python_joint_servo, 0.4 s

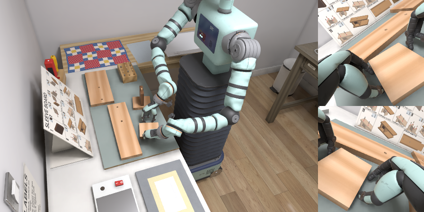R joints 62 -3 -85 67 40 -83 145, 439 165 887, 10 33 -94, 96 -28 1, 17, tips 12 19 104, 13 60 105, 5 36 62. L joints 12 25 1 89 75 -80 13, 467 269 888, -10 -34 -93, -96 28 0, 17, tips 13 -18 105, 13 -60 105, 5 -37 62. Torso joints 368. Base. Camera 746 980 1867, -29 -65 -70, -93 36 5
right.servo_j([1.081, -0.049, -1.476, 1.167, 0.703, -1.451, 2.536])
right.gripper.move(0.017)
right.move_thumb(0.012, 0.019, 0.104)
right.move_index(0.013, 0.060, 0.105)
right.move_middle(0.005, 0.036, 0.062)
left.servo_j([0.214, 0.443, 0.014, 1.554, 1.311, -1.391, 0.219])
left.gripper.move(0.017)
left.move_thumb(0.013, -0.018, 0.105)
left.move_index(0.013, -0.060, 0.105)
left.move_middle(0.005, -0.037, 0.062)
torso.move(0.368)
base.move(0.000, 0.000, 0.000)

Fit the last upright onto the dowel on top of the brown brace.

right.servo_j([1.079, -0.048, -1.477, 1.169, 0.701, -1.451, 2.537])
right.move_thumb(0.013, 0.019, 0.104)
right.move_index(0.013, 0.061, 0.105)
right.move_middle(0.005, 0.037, 0.062)
left.servo_j([0.211, 0.441, 0.011, 1.561, 1.306, -1.391, 0.225])
left.gripper.move(0.018)
left.move_index(0.012, -0.060, 0.105)
left.move_middle(0.005, -0.036, 0.062)
